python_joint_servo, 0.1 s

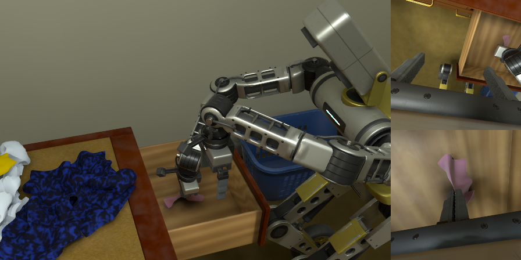R joints 76 20 -97 72 71 -89 -125, 510 -156 618, 1 -29 -96, -1 -96 29, 2. L joints 119 19 -105 65 117 -98 45, 518 115 940, 0 0 -100, 0 -100 0, 110. Torso joints 211. Camera 853 943 1802, -25 -74 -62, -95 31 3
right.servo_j([1.329, 0.355, -1.685, 1.255, 1.233, -1.549, -2.177])
right.gripper.move(0.002)
left.servo_j([2.084, 0.335, -1.829, 1.143, 2.041, -1.704, 0.777])
left.gripper.move(0.110)
torso.move(0.211)

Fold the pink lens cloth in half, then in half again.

right.servo_j([1.324, 0.318, -1.691, 1.225, 1.225, -1.559, -2.166])
right.gripper.move(0.000)
